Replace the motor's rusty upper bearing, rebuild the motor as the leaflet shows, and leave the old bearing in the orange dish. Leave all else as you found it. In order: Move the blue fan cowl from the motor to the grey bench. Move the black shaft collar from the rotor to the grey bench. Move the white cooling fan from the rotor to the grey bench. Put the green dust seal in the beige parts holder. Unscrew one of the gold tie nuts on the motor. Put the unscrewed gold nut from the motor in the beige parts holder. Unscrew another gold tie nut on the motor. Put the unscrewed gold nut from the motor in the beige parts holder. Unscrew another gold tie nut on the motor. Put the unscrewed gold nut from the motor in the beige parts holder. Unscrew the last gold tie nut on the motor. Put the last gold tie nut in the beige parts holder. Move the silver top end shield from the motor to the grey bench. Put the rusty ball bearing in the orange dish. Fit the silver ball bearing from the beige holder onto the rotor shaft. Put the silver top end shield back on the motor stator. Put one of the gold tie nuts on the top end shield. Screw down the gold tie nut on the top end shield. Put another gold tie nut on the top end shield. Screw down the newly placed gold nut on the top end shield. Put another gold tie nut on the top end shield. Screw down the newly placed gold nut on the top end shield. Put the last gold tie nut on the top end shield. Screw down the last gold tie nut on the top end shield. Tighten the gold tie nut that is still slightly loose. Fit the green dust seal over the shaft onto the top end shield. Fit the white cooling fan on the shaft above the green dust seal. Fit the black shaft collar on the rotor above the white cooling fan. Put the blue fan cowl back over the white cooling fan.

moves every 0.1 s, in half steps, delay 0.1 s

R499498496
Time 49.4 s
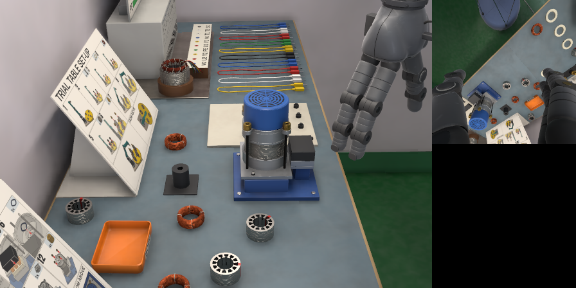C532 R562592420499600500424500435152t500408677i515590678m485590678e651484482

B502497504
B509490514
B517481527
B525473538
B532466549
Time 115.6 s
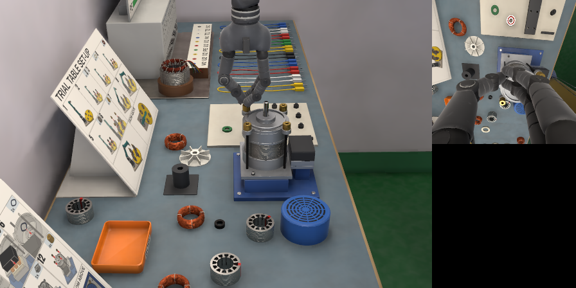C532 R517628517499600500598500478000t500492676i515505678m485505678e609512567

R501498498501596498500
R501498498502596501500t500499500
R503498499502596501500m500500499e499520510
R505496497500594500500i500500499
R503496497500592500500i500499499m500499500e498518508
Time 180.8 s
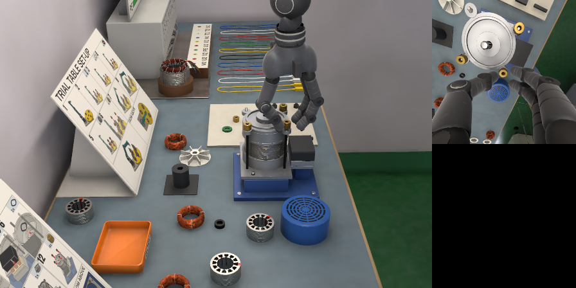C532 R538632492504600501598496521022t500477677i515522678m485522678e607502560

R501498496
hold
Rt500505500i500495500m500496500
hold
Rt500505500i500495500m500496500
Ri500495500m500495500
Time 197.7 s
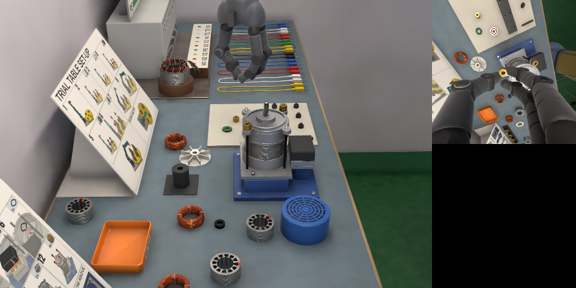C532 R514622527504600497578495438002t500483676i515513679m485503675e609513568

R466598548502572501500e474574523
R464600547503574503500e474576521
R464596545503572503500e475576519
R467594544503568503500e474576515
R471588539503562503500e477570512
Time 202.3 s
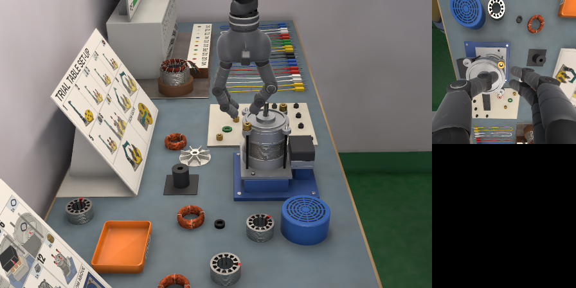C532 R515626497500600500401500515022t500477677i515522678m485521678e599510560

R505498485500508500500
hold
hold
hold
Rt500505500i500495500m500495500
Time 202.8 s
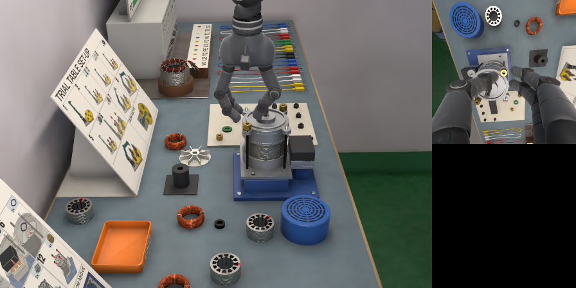C532 R516626495500600500402500520022t500477677i515522678m485521678e598510559

hold
Rt500505500i500495500m500495500
Rt500505500i500495500m500495500
Rt500505500i500495500m500495500
Rt500505500i500495500m500495500
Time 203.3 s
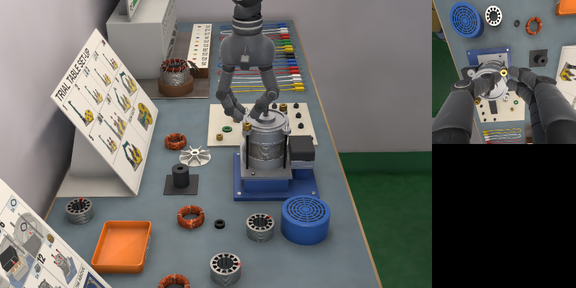C532 R516626495500600500402500520007t500485677i515515678m485514678e598510559

Rt500505500i500495500m500495500
Rt500505500i500495500m500495500
R503498499t500501500i500499500m500499500
R503504499t500504499i500497499m500497499
R503510497t500506497i500495498m500495498
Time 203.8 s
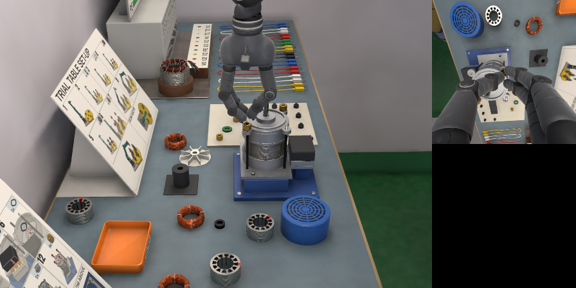C532 R516627495500600500402500520000t500490677i515509678m485509678e598510560

R503512497t500508497i500493498m500493498
R501512496i500495498m500495498
R501514496t500502500i500499500m500498500
R503514497498498499500t500501500m500499500
R501516498498488499500t500502499i500498499m500498499
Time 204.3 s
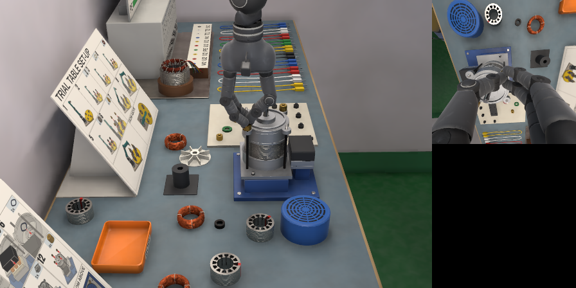C532 R517630495500600500402500519000t500495675i515507678m485507678e598513560

R501518498500468500500t500504499i500495498m500495498e494504498
R500516500500438500500t500504499e497494495
R500516500500414500500m500495498e497494495
R500516500500406500500e499494496
R498516499499404502500e500492494
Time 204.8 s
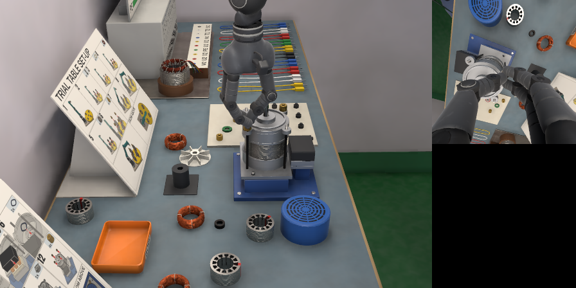C532 R517630495501600500409501460000t500495674i515507677m485506678e598509558

R498516499499404502500e500492494
R498516499500406500500e498492493
R499516497500404500500e498492493
R499516497500404500500e498492493
R499516497497404501500e499490491
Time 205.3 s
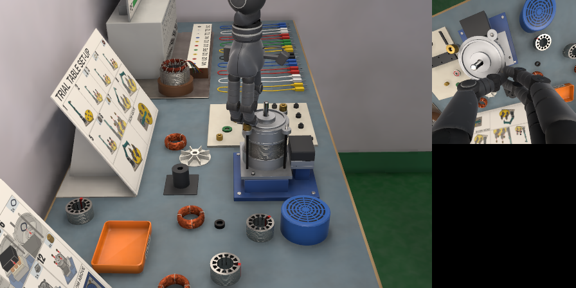C532 R516630496501600501476501403000t500496674i515507677m485506677e598503554

R499516496497404501500e499490491
R499516496500404500500e497492491
R499516496500406500500e495492490
R500514494498404499500e497490491
R502514494498404499500t500502500m500496498e497490489
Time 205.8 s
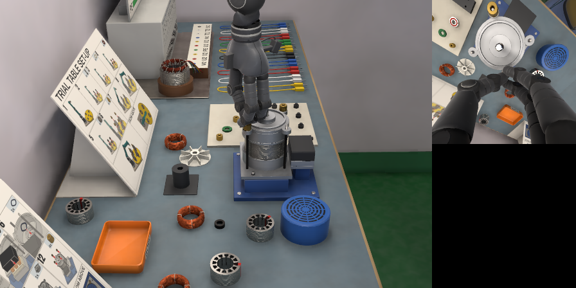C532 R515630496500600501562501421000t500497673i515507677m485507678e598497550

R502514494498404499500e496490486
R504514495498404499500t500501500i500496498e496490486
R504514495500404500500e494488486
R504514495500404500500t500502500e494488486
R504514495500404500500i500495498m500495498e493488483
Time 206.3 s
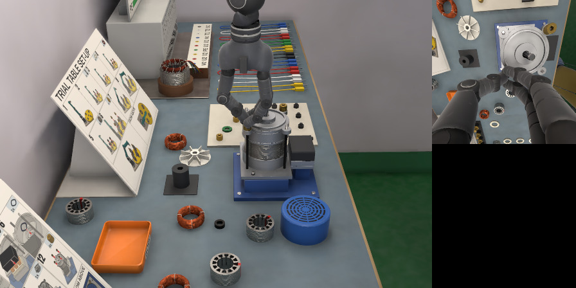C532 R515630495499600500600501501000t500497673i515507677m485507677e599491544

R506514496499404497500e493488481
R505514497501404498500e493488481
R505514497500404500500e493488481
R506514500500404500500e494486479
R506514500501404498500e493486477
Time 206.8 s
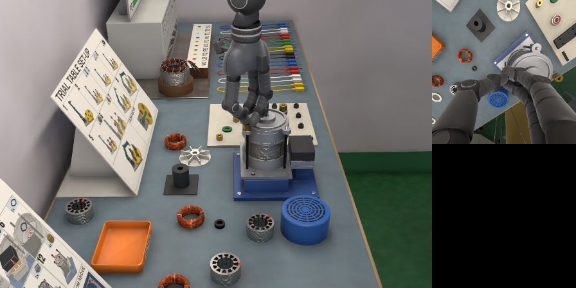C532 R515630494499600500560501580000t500497673i515507677m485507677e599484538

R506514500501406498500e491488476
R504514499500404500500e491486476
R504514501500402500500e492486474
R504514501500402500500e490486472
R504514501502402501500
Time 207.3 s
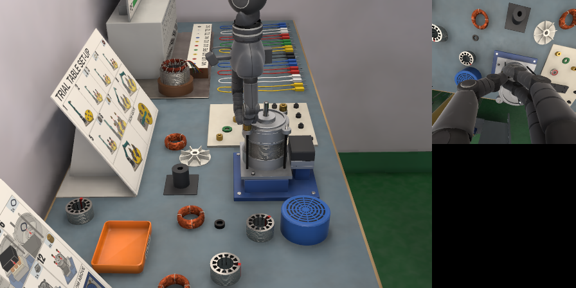C532 R516630494500600499473501596000t500496673i515507677m485507677e599478530

R503514503502402501500e490496484
R501514503500424500500e490506497
R501514503500466500500e489508501
R502516501502492501500e489508503
hold
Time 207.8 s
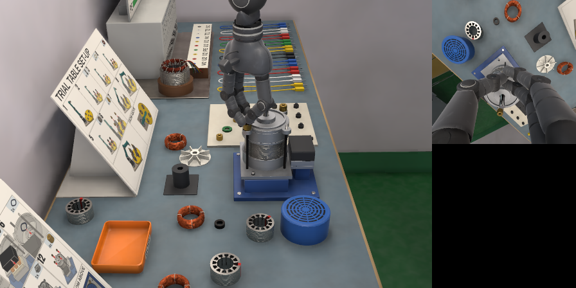C532 R516630494500600499429501570000t500496673i515506677m485506677e599476528

hold
R500502500502506501500e497518522
R500492500502516501500e504534547
R501492498502548501500e502570585
R502492494502580501500e495604608
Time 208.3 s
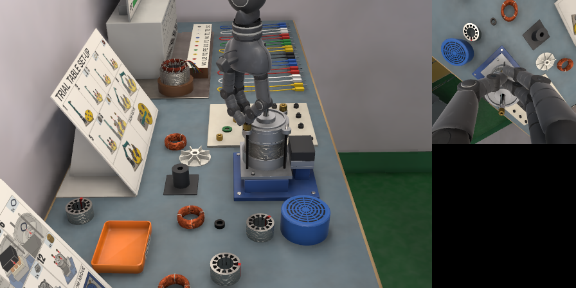C532 R516629495500600500442500582000t500495675i515506677m485506677e600484538

R501494496502596501500e490588583
R499496496500598500500
R499498491501596498500
R500500494503596499500t500503499i500497499m500496499e491526514
R499498497502596501500t500499501i500499500m500499500
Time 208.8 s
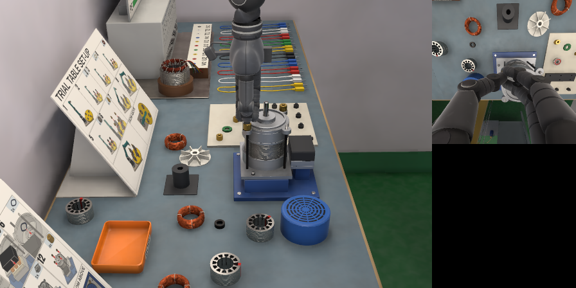C532 R516628494500600500531500595000t500495675i515506677m485506677e599498551

R500498500500596500500
R500498500500596500500e495524515
R501498498502596501500
R501498498503594499500
R501498498500594500500e496524513
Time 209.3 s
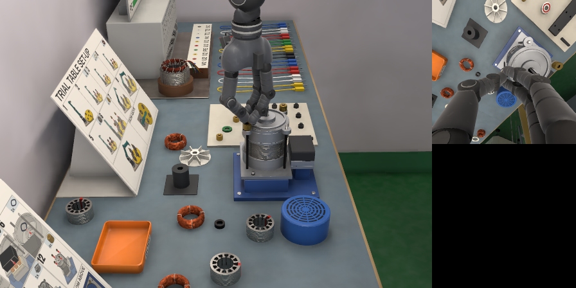C532 R516628495500600500595500533000t500494675i515507678m485507678e598504555

R501498498500596500500
R503498499500596500500
R501498498502594501500e495518509
R501498498503590499500e496500499
R501498496501588498500e497504501
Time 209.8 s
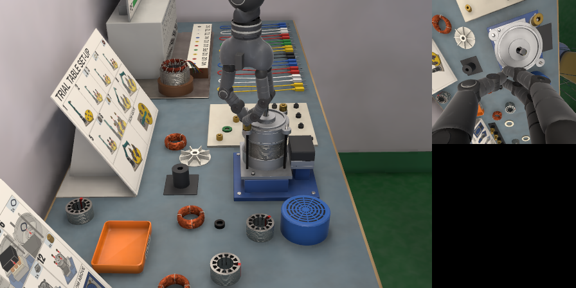C532 R516628495500600500584500446000t500494675i515507678m485507678e598508558

R501498496500590500500
R503498499500594500500e500524515
R504498501500594500500
R503498499502592501500e498520512
R503498497503592499500
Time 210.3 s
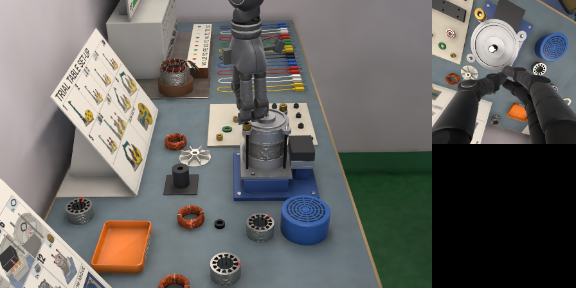C532 R516628496500600500511500401000t500494675i515507678m485507678e598512560

R504498495501592498500e497520510
R502498494500594500500
R503498497502592501500
R503498497500590500500e499518510
R503498497500592500500
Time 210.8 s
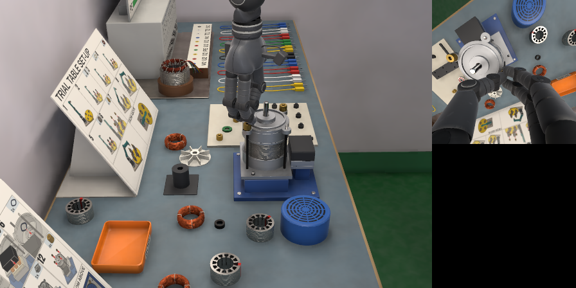C532 R516629495500600500430500429000t500494675i515507678m485507678e597517563

R501496496502592501500
R501498496500592500500e498520508
R502498494500592500500
R502498494500592500500
R501498496500592500500e498518508
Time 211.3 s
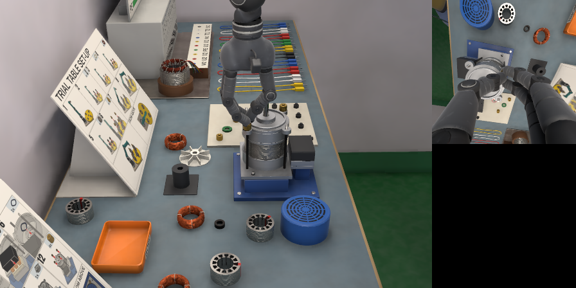C532 R516628495500600500401500510000t500494675i515507678m485507678e596522565

R501504496500566500500
R502510494500528500500e493528508
R501512496500498500500e493530508
R501514498502482501500t500501500i500497499m500497499
R500514500502456501500
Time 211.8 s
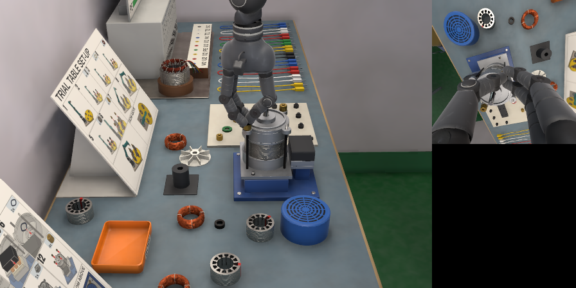C532 R517629495500600500406500534000t500495674i515507678m485507678e595525566

R500514500500426500500t500501500
R500514500500410500500e503496499
R497514501500404500500e503490497
R498512499500404500500e503494499
R498512499500406500500e502496501
